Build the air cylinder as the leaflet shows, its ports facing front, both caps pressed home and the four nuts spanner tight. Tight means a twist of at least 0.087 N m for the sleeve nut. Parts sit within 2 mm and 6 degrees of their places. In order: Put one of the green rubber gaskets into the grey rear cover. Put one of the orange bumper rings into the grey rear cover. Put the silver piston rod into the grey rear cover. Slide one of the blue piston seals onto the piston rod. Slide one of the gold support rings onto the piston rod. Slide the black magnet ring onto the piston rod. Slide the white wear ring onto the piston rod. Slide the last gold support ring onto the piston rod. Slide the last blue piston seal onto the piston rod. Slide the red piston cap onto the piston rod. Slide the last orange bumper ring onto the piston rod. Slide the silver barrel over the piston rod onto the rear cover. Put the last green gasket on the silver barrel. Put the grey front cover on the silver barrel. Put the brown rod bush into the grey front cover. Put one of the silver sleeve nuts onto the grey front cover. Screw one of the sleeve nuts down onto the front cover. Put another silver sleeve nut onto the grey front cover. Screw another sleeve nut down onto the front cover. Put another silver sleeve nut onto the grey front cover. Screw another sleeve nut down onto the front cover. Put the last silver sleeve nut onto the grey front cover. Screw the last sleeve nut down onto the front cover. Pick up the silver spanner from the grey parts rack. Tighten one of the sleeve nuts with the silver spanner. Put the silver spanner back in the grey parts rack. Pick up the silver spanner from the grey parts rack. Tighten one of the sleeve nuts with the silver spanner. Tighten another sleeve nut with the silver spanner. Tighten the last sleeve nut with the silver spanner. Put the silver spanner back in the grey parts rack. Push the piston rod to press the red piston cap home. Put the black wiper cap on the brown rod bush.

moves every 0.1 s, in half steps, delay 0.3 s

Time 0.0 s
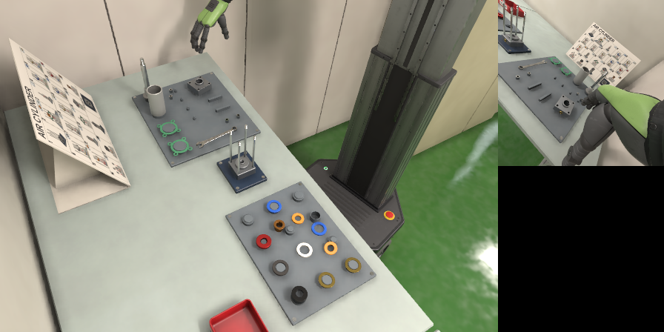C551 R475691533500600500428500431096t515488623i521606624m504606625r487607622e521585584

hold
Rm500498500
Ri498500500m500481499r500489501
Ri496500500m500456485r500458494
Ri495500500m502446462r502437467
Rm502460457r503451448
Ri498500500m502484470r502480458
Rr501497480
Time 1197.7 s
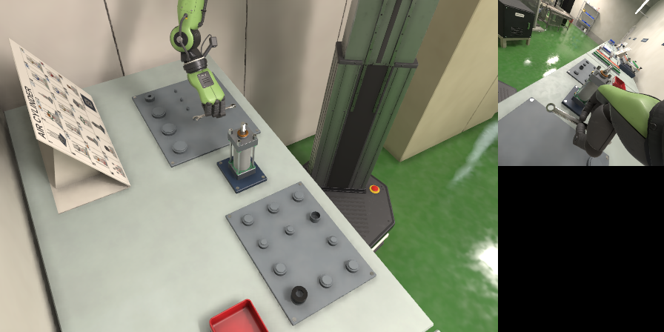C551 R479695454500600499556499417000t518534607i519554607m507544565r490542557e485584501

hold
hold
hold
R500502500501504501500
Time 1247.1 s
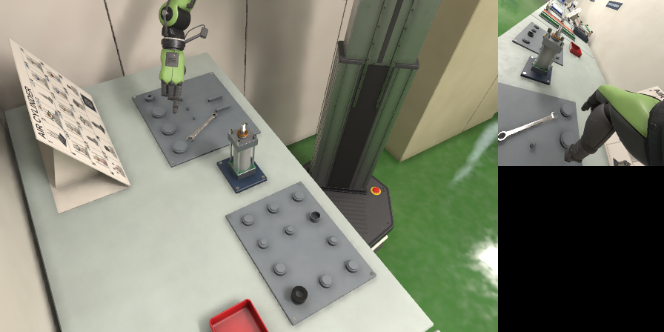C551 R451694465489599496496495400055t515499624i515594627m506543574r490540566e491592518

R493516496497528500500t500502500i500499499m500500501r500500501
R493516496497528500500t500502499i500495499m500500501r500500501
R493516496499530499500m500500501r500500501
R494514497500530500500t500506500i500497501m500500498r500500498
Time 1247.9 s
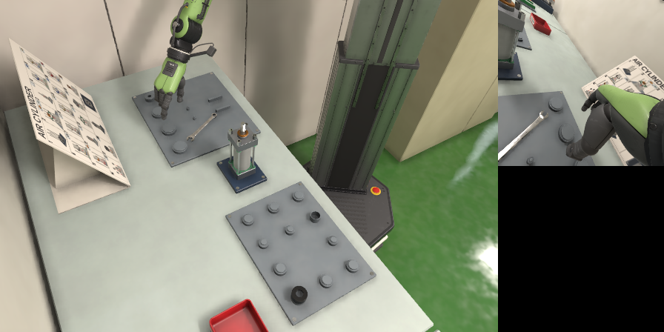C551 R448700463489599499458494409047t515505624i515592626m506543574r490540566e495599520

R499512499499528499500t500503497i500497498
R500512500499528499500t500505500i500496500m500500498r500500498
R500512500497528500500t500500498i500499495m500500501r500500501
R500512500497528500500t500501496i500499497m500500501r500500501
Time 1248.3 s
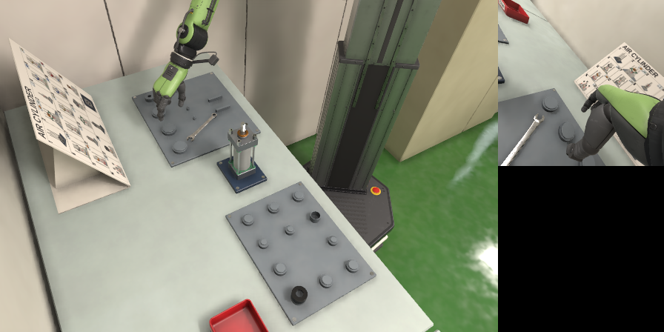C551 R447703463489599499439493421043t516506621i515585621m506543574r490540566e497603521

R501512499496528499500t500503498i500499501m500500499r500500499
R503512500496528499500t499502495i500498494m500501500r500500499
R504510501497528500500t500502497i500500499m500500501
R504510501499528499500t500502500i500498499m500500499r500500499
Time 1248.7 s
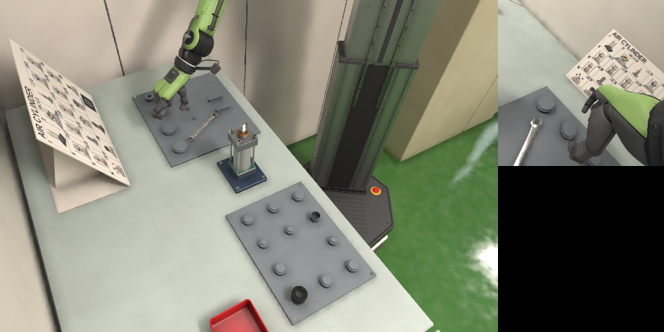C551 R447706463490600499424492436039t516509618i515584619m506543574r490540566e500608520

R506510500497528500500t500501496i500498494m500499500r500500501
R507512501496528499500t500501498i500500499
R509510502496528499500t500502499i500499500m500500498r500500499
R510510501497528500500t500502494i500497494m500501500r500500501
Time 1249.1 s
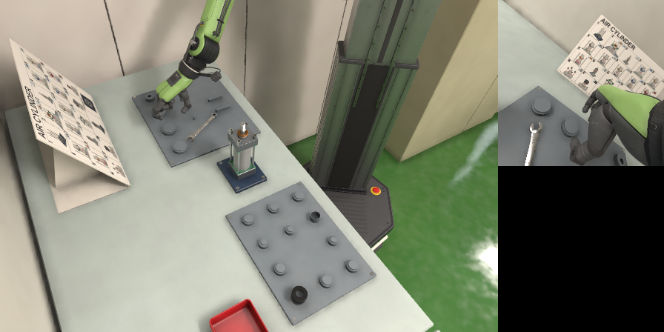C551 R448708463491600499413491451036t515512616i515583618m506544574r490540565e501610520

R510510501499528499500t500502493i500497492r500500501
R511510499497528500500t501502494i501499494m500500502r500500501
R514508502497528500500t500500499i500500499
R516508501497528500500t500503500i500497499m500500498r500500498
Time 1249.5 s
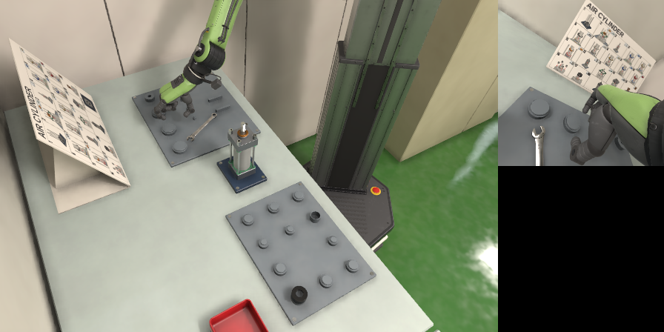C551 R450710463491600498405491470032t516515613i515579614m506544573r490540565e504615519

R517508502497528500500t500501499i500501500m499500500r500501500
R517508502497528500500t500503499i500499499m500500499r500500499
R517506502499528499500t500500499i500498500m500500501r500500501
R520508502500528500500t500501500i500498500
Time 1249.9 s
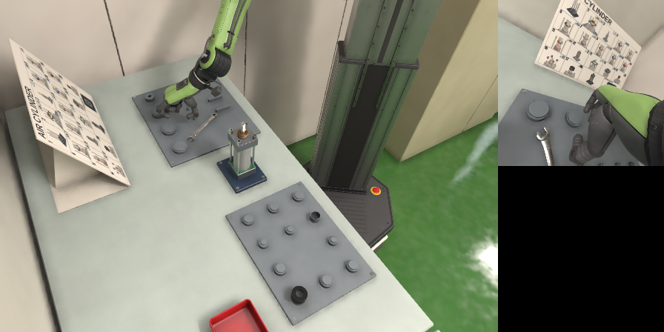C551 R453713463492600498401492493028t516517608i516576608m506544573r490540565e508620517

R521506500500528500500t501504499i501496499m500500498r500500498
R523506502499528499500t501504500i501496500m500500501r500500501
R523504502497528500500t500501500i500498500m500499500r499500500
R526504501500530500500t500499500i500499501m500500501r500500501
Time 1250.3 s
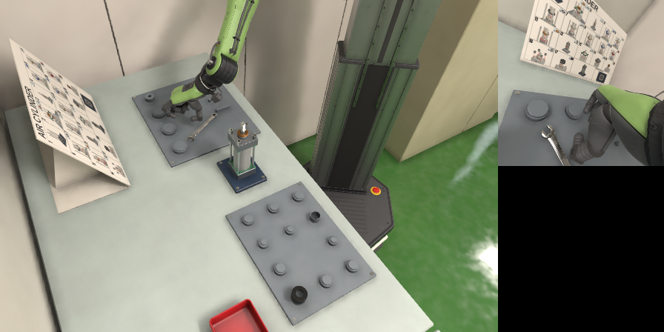C551 R457714464492600499401492513026t516518607i516575608m506544574r490540566e511624515

R527504500500530500500i500499500
R528502498500528500500t500501499i500497499m500500498r500500498
R530502500500526500500t500504500i500497500m500500501r500500501
R528502501500524500500t500502500i500498500m500500501r500500501
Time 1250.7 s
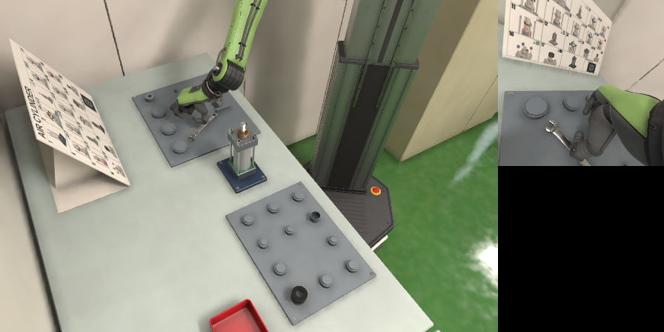C551 R462715464491600499406492534022t516521606i517572608m506543574r490540566e514628512

R523502502501520501500i500499501
R517500499501516501500i500499500
Rt501503499i501497499m500500498r500500498
Rt501502500i500499500m500500501r500499500
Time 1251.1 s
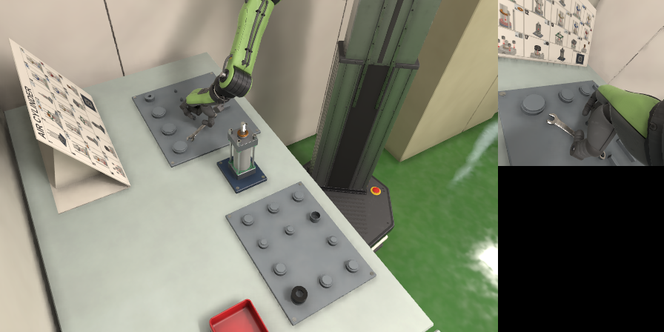C551 R467715464491600501413492549018t516523606i517569607m506543574r490540566e516630510

R500500500500500500500i500498500m500500499r500500499
Ri500501501m500500501r500500501
Rt500501500
R500506500501500499500
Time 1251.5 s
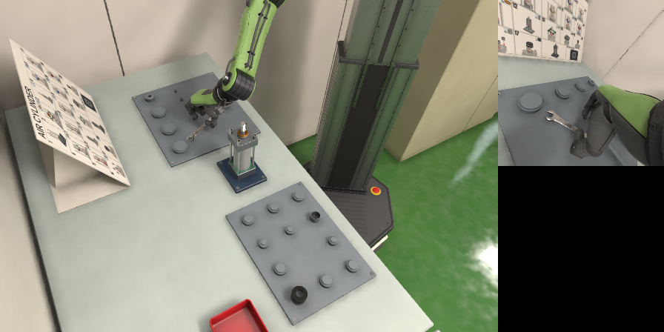C551 R469715464491600502417491555015t517525606i517567607m506543573r490540565e517632509

R500514500500500497500t500502500i500499500
R500520500500500497500i500497499m500500499
R500520503501500496500i500499500m500501500
R500520500501500496500t500501500i500498499m500501500
R500518500501500496500i500499500m500500501
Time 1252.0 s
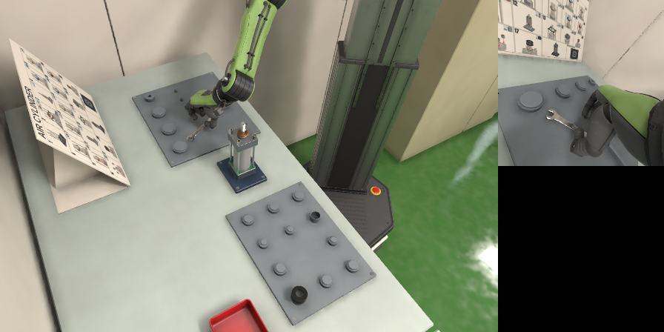C551 R469717464492600502417492555014t517526606i518567608m506543574r490540566e518633507

R500514500t500501500i500498500m500499500r500500499
R500510500i500500501r500501500
Ri500501500r500500501
R500502500500500500500i500501500r500500501
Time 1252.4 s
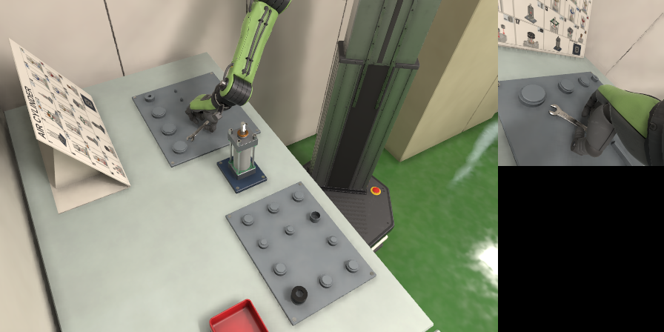C551 R469722464495600503417494555012t517528606i518566607m506544574r490540566e520634505

hold
hold
hold
R501500501
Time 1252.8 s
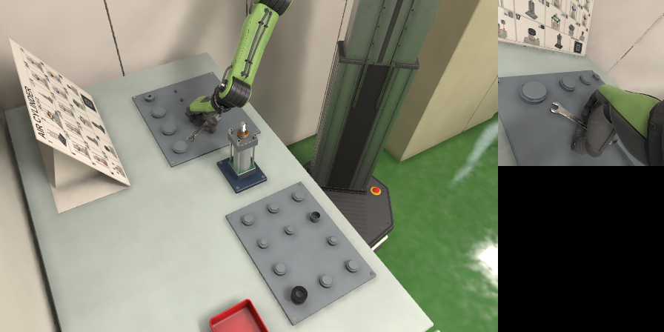C551 R469723464495600503417495555011t517528606i518566608m506543574r490540566e520634504

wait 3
Rt500505500i500495500
hold
Ri500495500m500501501
Ri500495500
Ri501495500
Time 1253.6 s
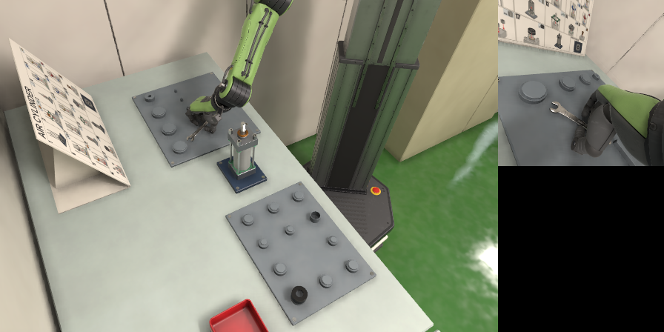C551 R469723464495600503417495555008t517531606i518564608m506543574r490540566e520634505

Rt500501500i501495500
Rt500503500i501495500
Rt500503500i500495499
Rt500499500i500499499
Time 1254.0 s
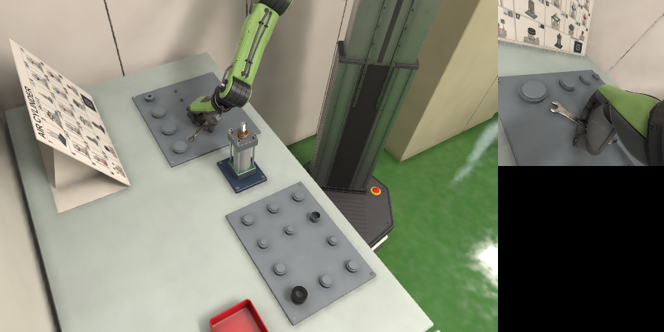C551 R469723464495600503417495555002t517533606i518558608m506544575r490540566e520634505

Rt501502498i501497497m500500498r500500498
Rt501503497i501496497m500500497r500500497
Rm500500497r500500497
Rt500504498m500500497r500500497
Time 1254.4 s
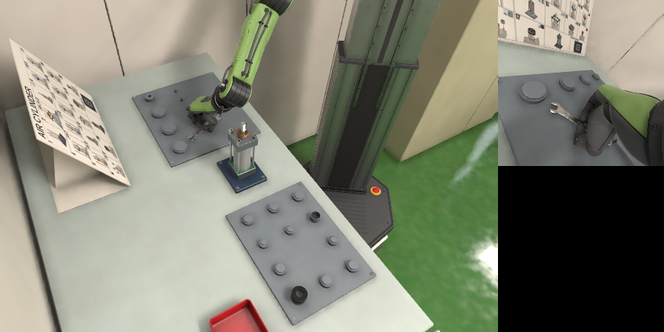C551 R469723464495600503417495555001t517534607i519556608m506544575r490540566e520634505

Rm500500497r500500497
Rm500500497r500500497
hold
Rm500500497r500501497
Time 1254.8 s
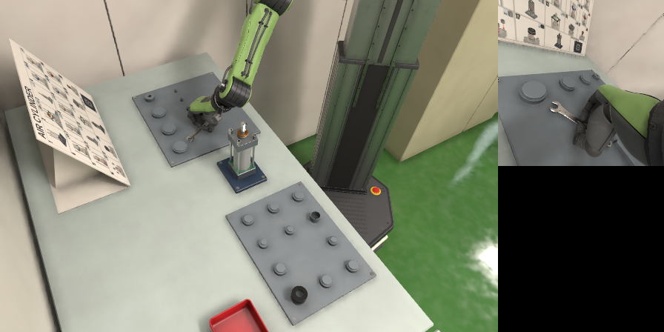C551 R469723464495600503417495555001t518534606i519556608m506544571r490540562e520634505

R500496500
R500492500501498501500m500500497
R500488500r500501499
R500484500500500503500
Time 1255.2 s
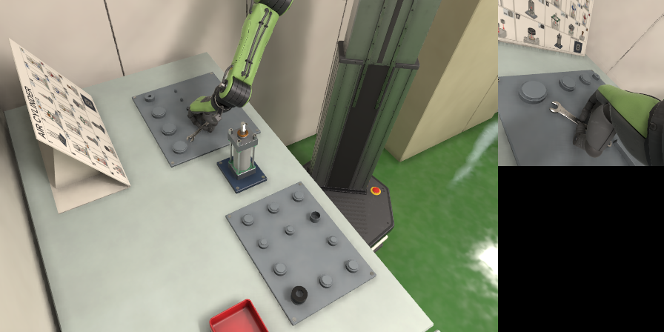C551 R469723464495600503417495555001t518534606i519556608m506544567r490541558e520634505

R500482500499500504500
R501482501
R503484500500500503500
R501486499497500503500
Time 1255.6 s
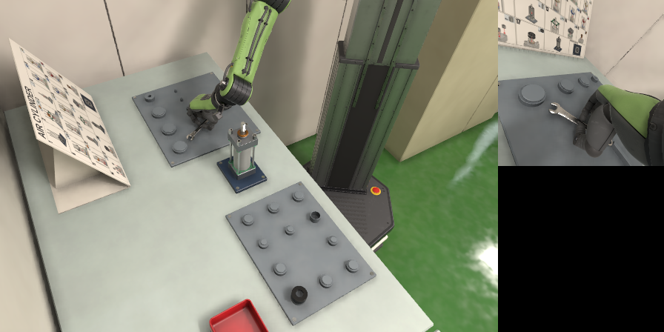C551 R469720464493600503416493554001t517534606i519556608m506544565r490542557e519633507

R500490500
R500494500
hold
hold
